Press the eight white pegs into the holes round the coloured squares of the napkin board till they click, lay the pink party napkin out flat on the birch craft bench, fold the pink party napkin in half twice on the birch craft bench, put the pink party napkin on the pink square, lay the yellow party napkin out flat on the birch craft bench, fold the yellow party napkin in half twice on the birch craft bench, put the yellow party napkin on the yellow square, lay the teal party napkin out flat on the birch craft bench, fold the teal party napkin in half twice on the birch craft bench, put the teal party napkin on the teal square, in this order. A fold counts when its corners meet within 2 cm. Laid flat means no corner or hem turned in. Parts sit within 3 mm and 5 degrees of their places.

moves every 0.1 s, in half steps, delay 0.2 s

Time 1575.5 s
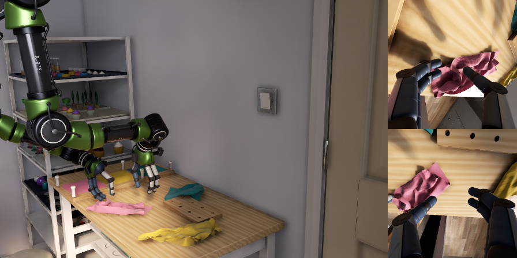C512 R453621576500600500571500430060t500461646i512538646m488537647e397553514 L410641611542589481580454462040t500529645i512472646m488472647e311552590

R501492484500510500500 L505502497
R501492486500510500500 L505502497
R501494486500510500500 L505502497
R501492486498510500500 L505502497
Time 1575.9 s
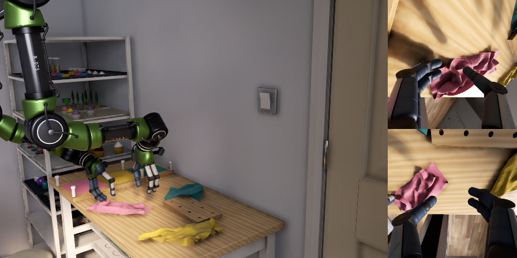C512 R454620574499600500567500426060t500461646i512538646m488537647e395553513 L411642610542588480580453462040t500529645i512472646m488472647e313552591

R501494486498510498500 L505500495
R501494486500510498500 L505500495
R501494486500510500500 L505500495
R500494488 L503500495500500498500
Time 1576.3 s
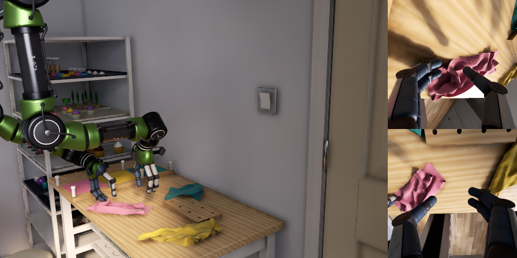C512 R454619572500600500563500422060t500461646i512538646m488537647e394553512 L412642610542588480580453462040t500529645i512472646m488472647e313552592

R499496494500504500500 L503498496
hold
hold
hold
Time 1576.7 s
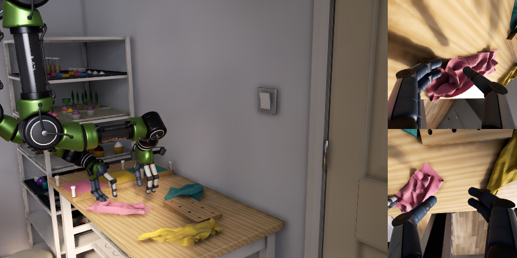C512 R454618570500600500560500420060t500461646i512538646m488537647e392553511 L413642609543588480580453462040t500529645i512472646m488472647e313552592

L503500496
L507500495
L512500492
L512500492
hold
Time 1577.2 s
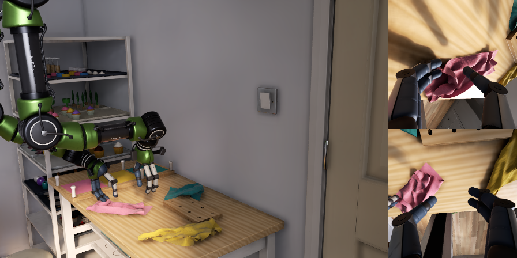C512 R454618571500600500559500420060t500461646i512538646m488537647e392553511 L414642609543588480580453462040t500529645i512472646m488472647e314552592

L503498496
hold
hold
hold
Lt500495500i500504500m500505500
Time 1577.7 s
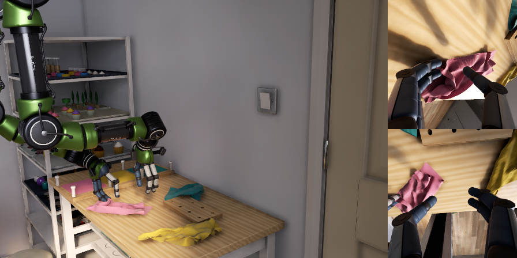C512 R454618570500600500560500420060t500461646i512538646m488537647e392553511 L415642608543588480580453462040t500529645i512472646m488472647e314552593

hold
Lt500495500i500504500m500505500
Lt500495500i500504500m500505500
Lt500495500i500504500m500505500
Lt500495500i500504500m500505500
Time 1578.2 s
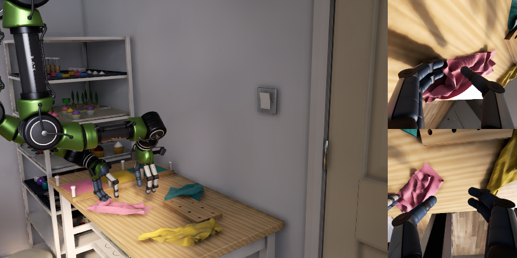C512 R454618571500600500560500420060t500461646i512538646m488537647e392553511 L415642608543588480580453462031t500524645i512476646m488477647e314552593

Lt500495500i500504500m500505500
Lt500495500i500504500m500505500
Lt500495500i500504500m500505500
Lt500495500i500504500m500505500
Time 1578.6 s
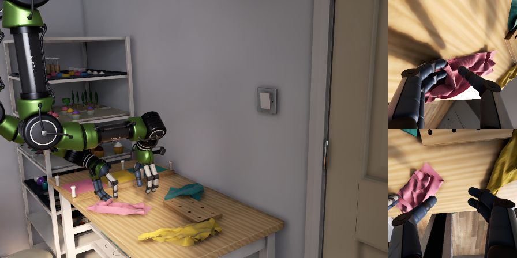C512 R454618570500600500560500420060t500461646i512538646m488537647e392553511 L415642608543588480580453462020t500518645i512480646m488482647e314552593

Lt500495500i500504500m500505500
Lt500495500i500504500m500505500
Lt500495500i500504500m500505500
Lt500495500i500504500m500505500
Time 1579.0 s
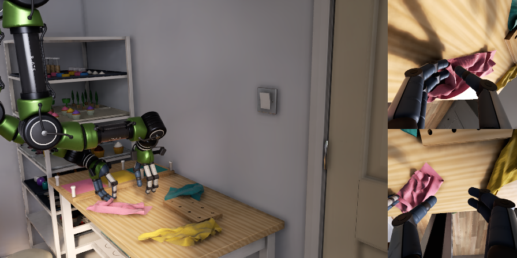C512 R454618571500600500560500420060t500461646i512538646m488537647e392553511 L415642608543588480580453462009t500512645i512484646m488488647e314552593

Lt500495500i500504500m500505500
Lt500495500i500504500m500505500
Lt500495500i500504500m500506500
Lt500495499i500504500m500507499
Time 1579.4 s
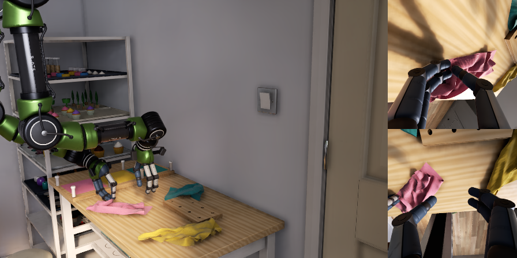C512 R454618570500600500560500420060t500461646i512538646m488537647e392553511 L415642608543588480580453462000t500507646i512489646m488493647e314552593

Lt500495499i500504500
Lt500498499i500504500m500504498
Li500504500
Li500505500
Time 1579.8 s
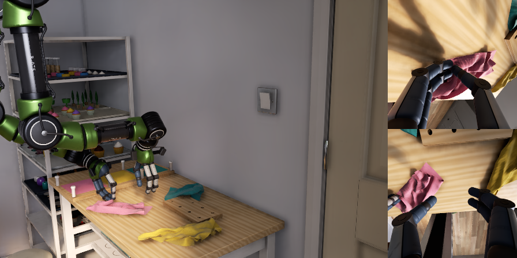C512 R454618571500600500560500420060t500461646i512538646m488537647e392553511 L415642608543588480580453462000t500506647i512493646m488493649e314552593

Li500505500
Lt500496498i500501499m500505498
Lt500492497i500503498m500508497
Lt500489495i500505497m500510496
Li500505498
L489498502t500498497i500497499m500502497
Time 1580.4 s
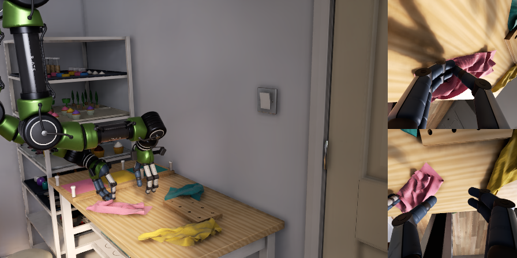C512 R454618571500600500560500420060t500461646i512538646m488537647e392553511 L415642608543588480580453462000t500506646i512497646m488493648e314552593

L483496505t500514500i500483501m500488499
L476496507t500521500i500474501m500478499
L476494507t500525500i500477501m500477500
L480496506i500485500
Lt500508499m500493499
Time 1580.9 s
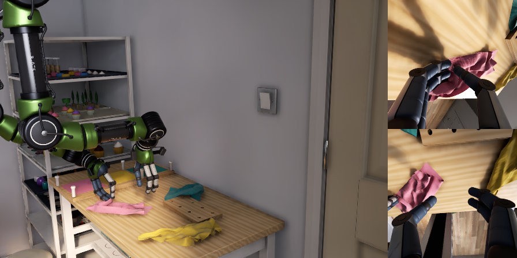C512 R454618571500600500560500420060t500461646i512538646m488537647e392553511 L413642609543588480580453462013t500515646i512485647m488485647e313552592

hold
hold
hold
L500500500500500502500
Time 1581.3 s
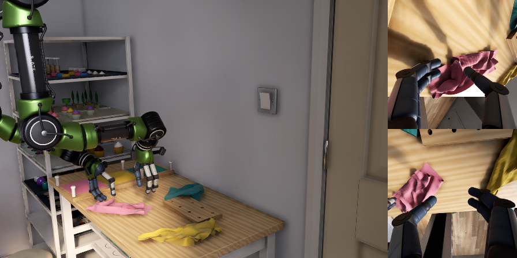C512 R454618571500600500560500420060t500461646i512538646m488537647e392553511 L411642610543588480580453462044t500531645i512470647m488470646e312552591

L502500498501500506500
L504500499504500511500
L509500498509502518500
L511502496512502523500
L513502496511502525500
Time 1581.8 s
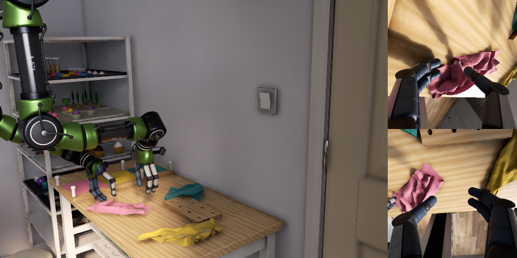C512 R454618571500600500560500420060t500461646i512538646m488537647e392553511 L411642610540590481581455462044t500531645i512470647m488470646e312552591

L513502496513502525500
L511504496513502525500
L509506496513502525500
L509506498512502521500
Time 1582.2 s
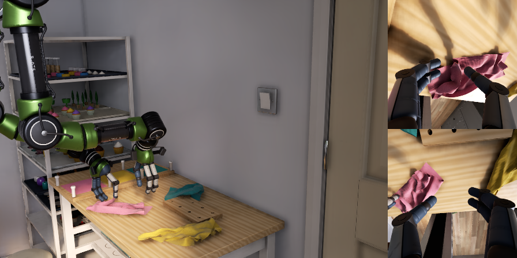C512 R454618571500600500560500420060t500461646i512538646m488537647e392553511 L413643609527595486586470458044t500531645i512470647m488470646e314552594

L507506497509502516500
hold
hold
hold
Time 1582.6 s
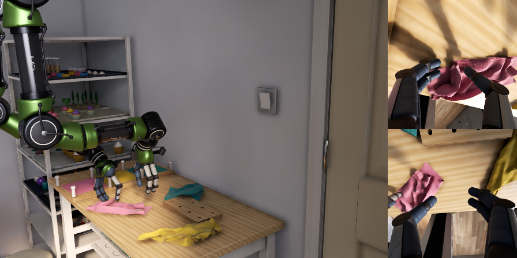C512 R454618570500600500560500420060t500461646i512538646m488537647e392553511 L414644609514599493588484455044t500531645i512470647m488470646e318553597

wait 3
L498500498
L498500498500500502500
hold
hold
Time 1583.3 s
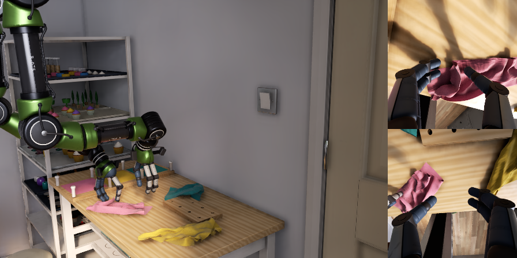C512 R454618570500600500560500420060t500461646i512538646m488537647e392553511 L415644609513599493588486455044t500531645i512470647m488470646e318553597

hold
Lt500496500i500504500m500503500
Li500505500m500504500
Lt500496500i500505500m500504500
Lt500496500i500505500m500504500
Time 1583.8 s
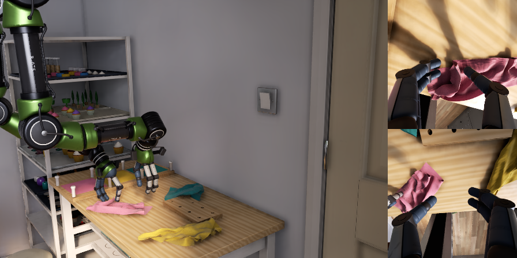C512 R454618570500600500560500420060t500461646i512538646m488537647e392553511 L414644609512599493588486455041t500529645i512471647m488471646e319553597

Lt500496500i500505500m500504500
Lt500496501i500505500m500504501
Lt500496501i500505500m500504501
Lt500496500i500505500m500504500
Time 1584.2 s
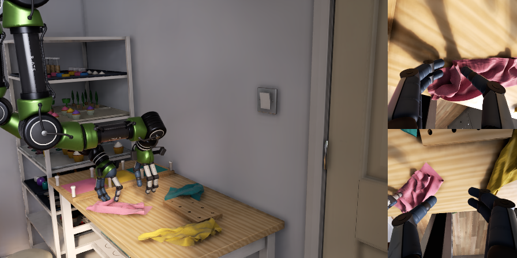C512 R454618570500600500560500420060t500461646i512538646m488537647e392553511 L414644609512599493588486455031t500525645i512477647m488476646e319553597

Lt500494500i500505500m500506500
Lt500494500i500505500m500506500
Lt500495500i500505500m500505500
Lt500494500i500505500m500506500
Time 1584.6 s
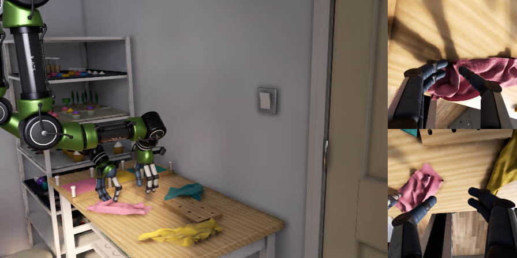C512 R454618570500600500560500420060t500461646i512538646m488537647e392553511 L414644609512599493588486455020t500519646i512483647m488481647e319553597

Lt500494500i500505500m500506500
Lt500494500i500505500m500506500
Lt500494500i500505500m500506500
Lt500494500i500506500m500506500
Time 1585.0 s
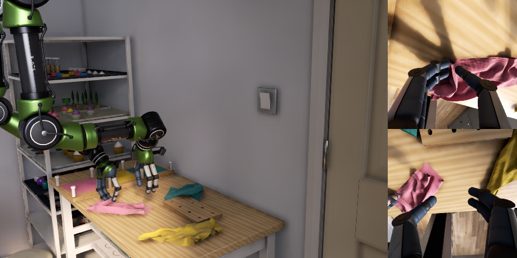C512 R454618570500600500560500420060t500461646i512538646m488537647e392553511 L414644609512599493588486455007t500512646i512488647m488487647e319553597

Lt500494500i500506500m500506500
Lt500494500i500506500m500506500
Lt500494499i500506499m500507499
Lt500496498i500504498m500504498
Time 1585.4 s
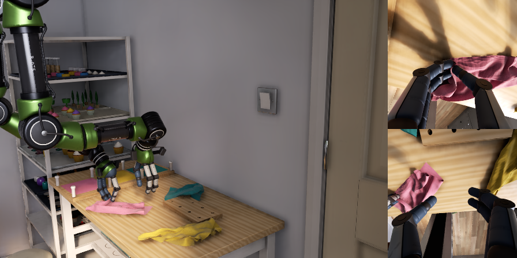C512 R454618570500600500560500420060t500461646i512538646m488537647e392553511 L414644609512599493588486455000t500507646i512493647m488493647e319553597

Lt500491496i500507497m500507497
Lt500488494i500510496m500509496
hold
hold
Lt500488495m500509496
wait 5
L498480500t500484492i500512494m500512494
L498464498t500480490i500515493m500515493
L498466498i500516492
L498480498m500516493
